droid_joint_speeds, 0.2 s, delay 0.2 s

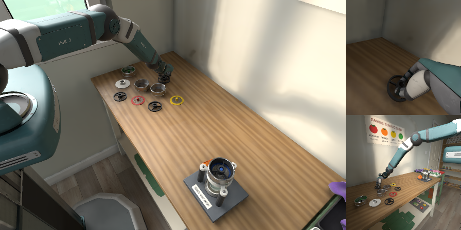R joints -36 89 53 -3 30, 632 446 26, -6 32 -94, 98 21 0, 8, tips 15 31 124, 15 64 125, 7 45 63. Torso joints 823. Camera 259 -436 718, 30 62 -72, 90 -43 0

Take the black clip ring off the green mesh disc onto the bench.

[0.00, 0.04, -0.05, 0.01, 0.00, 1.00, 0.000, 0.000, 0.000, 0.000, 0.000, 0.000, 0.000, 0.000, 0.000, 0.000]
